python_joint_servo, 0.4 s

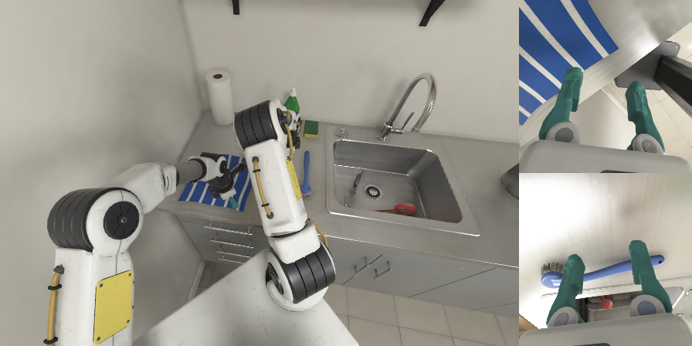R joints 10 48 -36 93 31 44 66, 430 -474 1002, 3 -12 -99, 83 -54 9, 49. L joints -28 48 24 85 -13 44 -46, 390 -197 1004, -4 -18 -98, -99 15 1, 48. Torso joints 760. Camera 5 -46 1656, 51 -35 -79, -57 -82 0
right.servo_j([0.169, 0.836, -0.633, 1.620, 0.548, 0.773, 1.154])
right.gripper.move(0.049)
left.servo_j([-0.495, 0.845, 0.420, 1.486, -0.226, 0.766, -0.798])
left.gripper.move(0.048)
torso.move(0.760)

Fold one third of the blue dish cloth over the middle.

right.servo_j([0.074, 0.969, -0.609, 1.446, 0.606, 0.873, 1.447])
right.gripper.move(0.043)
left.servo_j([-0.486, 1.016, 0.497, 1.308, -0.289, 0.824, -1.091])
